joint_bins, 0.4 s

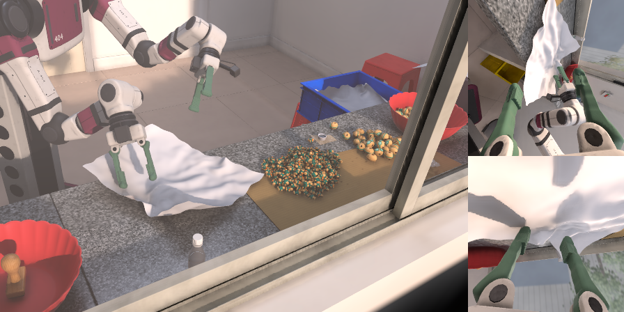R joints 20 6 108 -27 -99 -113, 482 -364 799, 45 -51 -73, 88 38 27, 55. L joints 51 -8 82 50 -94 70, 548 -78 883, 9 -83 -55, 45 -46 77, 90. Torso joints 628. Camera 845 -1125 1433, -15 82 -56, 97 23 8

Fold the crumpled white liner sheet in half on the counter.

139 108 111 88 118 79 140 128 128 128 128 128 128 230 128
